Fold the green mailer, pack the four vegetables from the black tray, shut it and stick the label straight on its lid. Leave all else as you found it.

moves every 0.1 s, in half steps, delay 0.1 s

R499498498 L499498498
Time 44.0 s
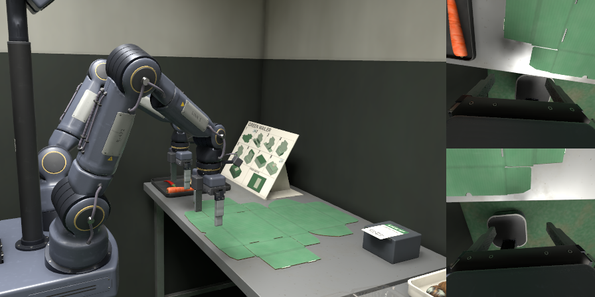C512 R486607528500600500550500413110e447506474 L457614628500600500550500413110e392514611

B504496498
R497500499 B512487494
L502500499 B522475489
B529467485
B533463483
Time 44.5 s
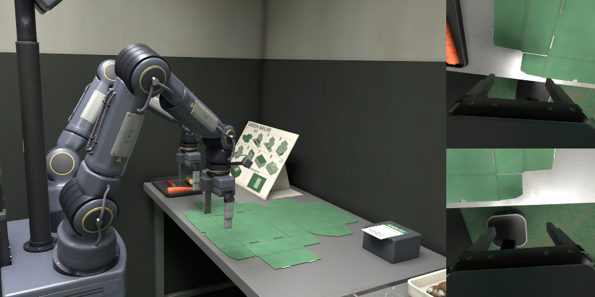C512 R498608520500600500547500412110e458506468 L472614622500600500547500412110e407515607

B529467485
R496496500 B521477489
B509490495
hold
hold
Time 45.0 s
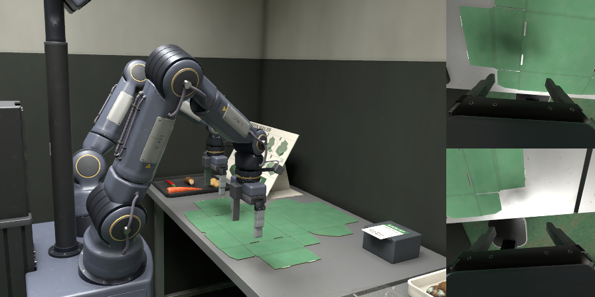C512 R511607512500600500544500410110e468506461 L488614614500600500544500410110e422514601

hold
hold
hold
hold
hold
R497508499e501510502 L497508499e503510501
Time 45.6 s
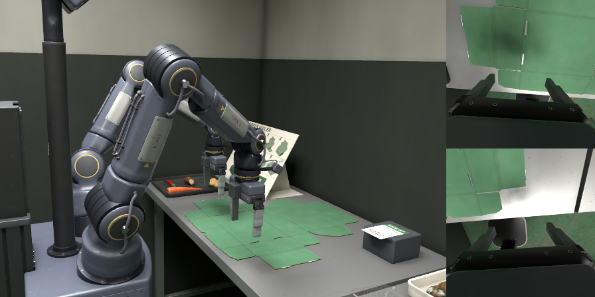C512 R511607512500600500544500410110e469506461 L488614614500600500544500410110e422514601

R499524498e503524501 L499524498e503526501
R500538500e504538503 L499538498e503538501
R498548501e505544504 L500548500e505544502
R497548499e505544504 L498550501e505546502
R499542498e503542501 L497542499e503544501
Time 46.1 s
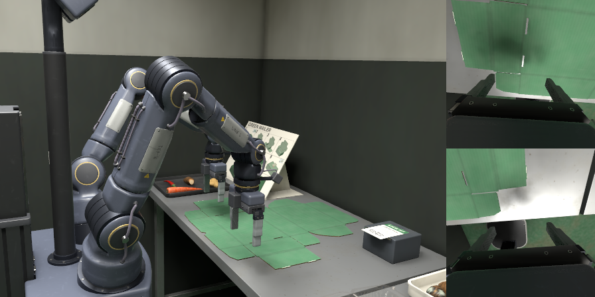C512 R511615512500600500544500410110e469513462 L488622614500600500544500410110e423522601

R499536498e500542500 L497536499e500540500
R497526499e495538496 L499526498e495538498
hold
hold
hold
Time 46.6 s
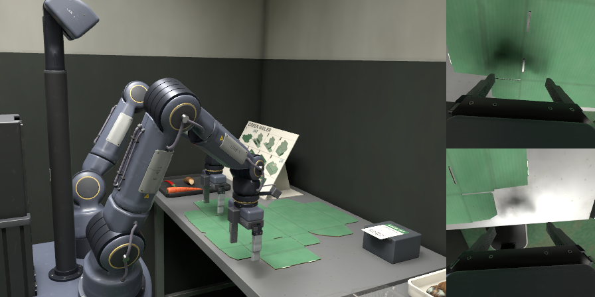C512 R511624512500600500544500410110e469523461 L488631614500600500544500410110e422531601

hold
hold
R506500552 L469494490476480481460
R513502602 L444488481451460461460
R513502628 L433484482442452452460
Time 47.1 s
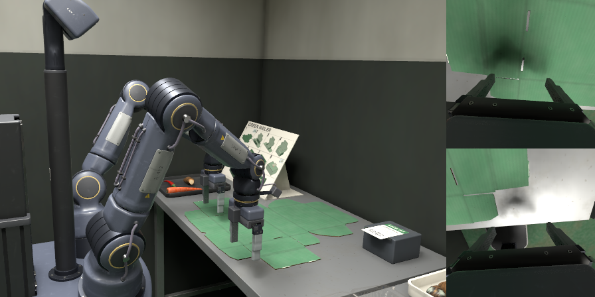C512 R512624519500600500544500410110e474524468 L484630612510599488552485416110e410528605

R512502621 L437480480442452452500
R511500620 L437478480445452453500
R511500615 L437478484445454455460
R514500613 L438476486445454455460
R516500617 L438476486445454453473
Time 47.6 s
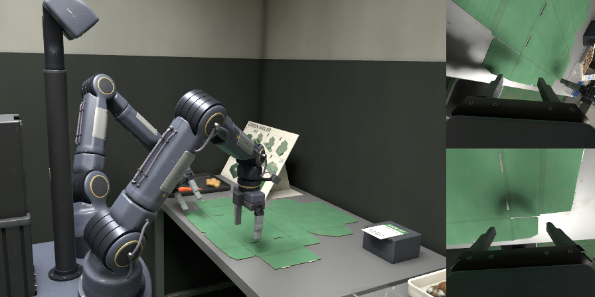C512 R515624549500600499544500410110e483531487 L469626608557572459561431461067e388526605

R514498618 L437488477445456455500
R512502617 L440506465453460460500
R514520609 L458536448470474475500
R516540592 L482564437491492491500
R518554561 L499570444
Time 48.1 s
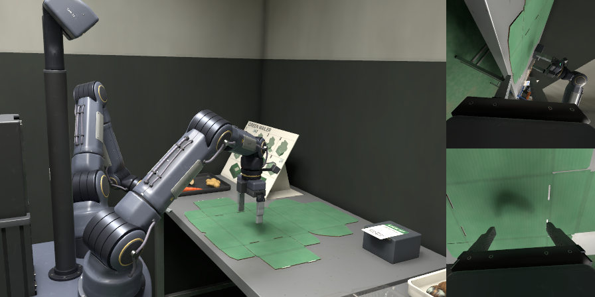C512 R520627584500600499544499410110e488550518 L453628599590527466534407516040e381539621

R515558528 L505558463
R509540504 L506530481
R501526497 L502510492
R499518498 L498500496500500500500
R498516496
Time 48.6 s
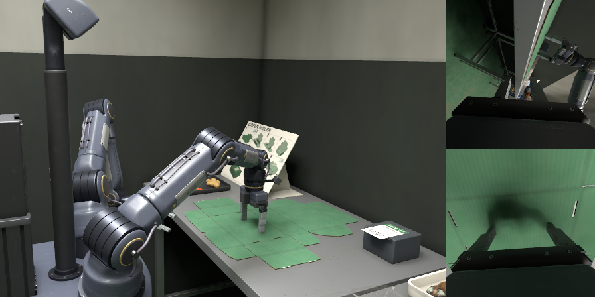C512 R522639590500600500544500410110e489557523 L454639592590527466534407516040e382549631

R485518490
R469518481 L502500499
R451518472
R444518469
R444518469
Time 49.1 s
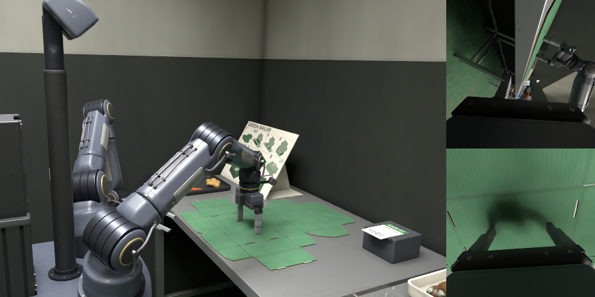C512 R517639588501600500544500410110e488552520 L454639592590526466534407517040e383550631

R451518472
R466518480
hold
hold
hold
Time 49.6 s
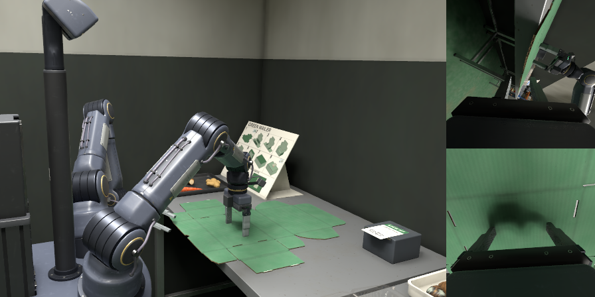C512 R509639584501600500544500410110e485546516 L454639592590526466534407517040e383549631

hold
hold
L498496496
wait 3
L521504493
L542510486
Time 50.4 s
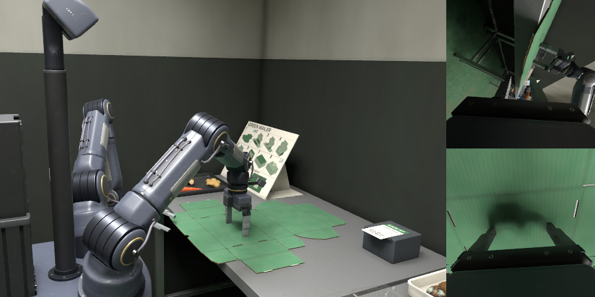C512 R509639584501600500544500410110e485546516 L454639592590527466534407517040e384550631

L549512485
L545506487500500500482
L531482494
L513458499
L504466500
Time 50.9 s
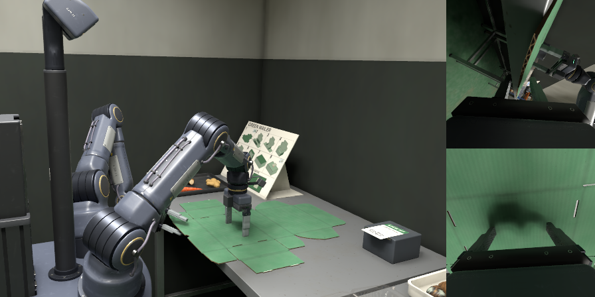C512 R509639584501600500544500410110e484546516 L465639590590526465534407517040e389553634

L502486499
hold
L502498499499500498477
hold
hold
